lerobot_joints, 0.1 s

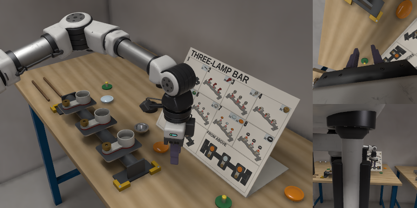R joints -14 100 94 98 80 84 144, 667 -301 123, -1 -1 -100, 74 68 -1, 36. Torso joints 684. Base. Camera 232 -810 711, 50 68 -54, 80 -59 -1
{"j1.pos": -14.3, "j2.pos": 100.3, "j3.pos": 94.2, "j4.pos": 98.5, "j5.pos": 79.9, "j6.pos": 84.0, "j7.pos": 144.1, "grip.pos": 33, "t1.pos": 683.6, "forward.pos": 0.0, "left.pos": 0.0, "turn_left.pos": 0.0}

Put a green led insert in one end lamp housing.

{"j1.pos": -5.9, "j2.pos": 98.6, "j3.pos": 96.1, "j4.pos": 86.9, "j5.pos": 80.6, "j6.pos": 84.0, "j7.pos": 142.4, "grip.pos": 33, "t1.pos": 683.5, "forward.pos": -0.1, "left.pos": -0.1, "turn_left.pos": 0.0}
